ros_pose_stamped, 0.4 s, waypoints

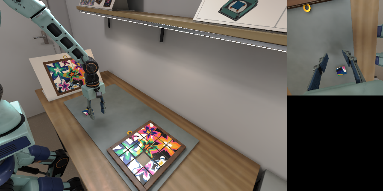R 395 -81 77, 0 -1 -100, -99 -11 0, 58. Base. Camera 163 -657 598, 59 58 -56, 72 -69 6
pose: {position: {x: 0.3946, y: -0.0811, z: 0.0771}, orientation: {x: 0.746, y: -0.666, z: 0.002, w: 0.005}}
gripper: {position: 0.0579}
base: {forward: 0.0000, left: 0.0000, turn_left: 0.000}

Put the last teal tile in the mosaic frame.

pose: {position: {x: 0.3830, y: 0.0164, z: 0.0648}, orientation: {x: 0.760, y: -0.650, z: -0.002, w: 0.001}}
base: {forward: 0.0000, left: -0.0002, turn_left: 0.000}
